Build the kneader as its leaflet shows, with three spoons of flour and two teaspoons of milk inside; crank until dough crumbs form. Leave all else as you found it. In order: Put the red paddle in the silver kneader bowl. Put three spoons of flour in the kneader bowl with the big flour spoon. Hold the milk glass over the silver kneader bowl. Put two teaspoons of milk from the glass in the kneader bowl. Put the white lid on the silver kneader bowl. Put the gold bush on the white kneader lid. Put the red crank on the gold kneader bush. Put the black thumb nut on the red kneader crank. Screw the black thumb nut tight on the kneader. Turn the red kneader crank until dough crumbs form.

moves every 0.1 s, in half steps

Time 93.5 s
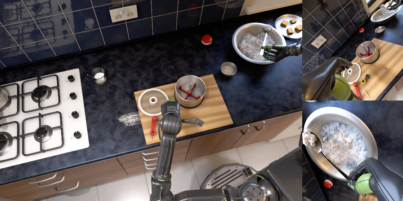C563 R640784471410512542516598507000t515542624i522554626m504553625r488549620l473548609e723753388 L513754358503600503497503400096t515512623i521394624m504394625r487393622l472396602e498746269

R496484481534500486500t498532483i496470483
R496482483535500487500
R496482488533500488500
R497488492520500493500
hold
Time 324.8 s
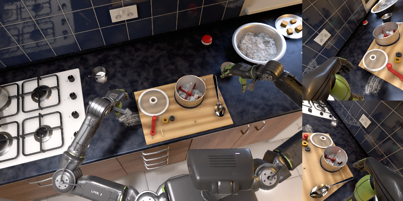C563 R582756401496600500430497571096t515488623i521604625m504607625r487607622l473603603e657733339 L456760377503600501473502404073t515497625i521409625m504409625r487409622l472407608e410741294

L590514578500500503500e542492600
L586514576e549486593
L586514576501500502500
L582520574500500503500
L567530560
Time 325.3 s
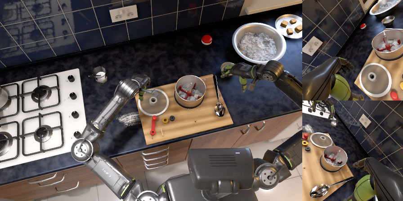C563 R582756401495600500430497571096t515488623i521604625m504607625r487607622l473603603e657733339 L480765398501600499472499404073t515497625i521409625m504409625r487409622l472407608e426739320

L547546542
L526560523503500500500
L511574509
L504582502
L500578500
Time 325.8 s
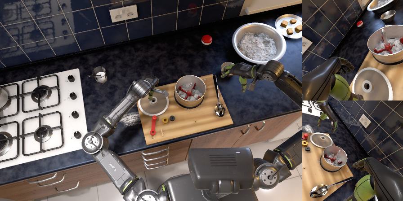C563 R582756401495600500430497571096t515488623i521604625m504607625r487607622l473603603e657733339 L488783405500600500472500404073t515497625i521409625m504409625r487409622l472407608e431748326

R499498498 L500548497e498518497
L500514497
hold
hold
hold
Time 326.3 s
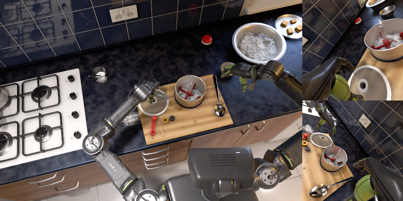C563 R582756401495600500430497571096t515488623i521604625m504607625r487607622l473603603e657733339 L489789405500600500472500404073t515497625i521409625m504409625r487409622l472407608e430750325

hold
L496498498
hold
hold
hold
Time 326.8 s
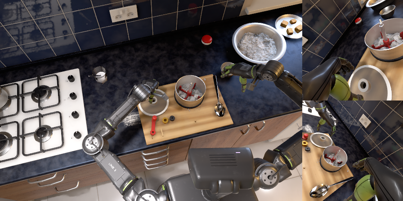C563 R582756401495600500430497571096t515488623i521604625m504607625r487607622l473603603e657733339 L488789405500600500472500404073t515497625i521409625m504409625r487409622l472407608e430750325

hold
hold
hold
hold
L497522495
